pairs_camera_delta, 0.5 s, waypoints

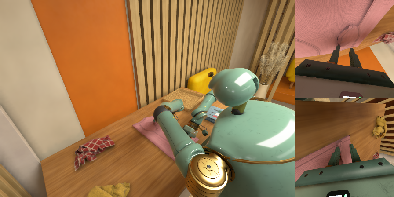R 206 282 809, -47 88 -3, -58 -34 -74, 30. L 66 164 1027, -65 57 51, -68 -12 -73, 30. Base. Camera 1477, -6 -87 -50

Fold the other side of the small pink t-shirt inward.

R: position x=+74 y=-132 z=+71 rotation rx=+22.4 ry=+11.6 rz=-23.0 grip=+4 | L: position x=-11 y=-8 z=-106 rotation rx=+2.4 ry=+7.6 rz=-24.0 | base forward=+0 left=+0 turn_left=+0.0
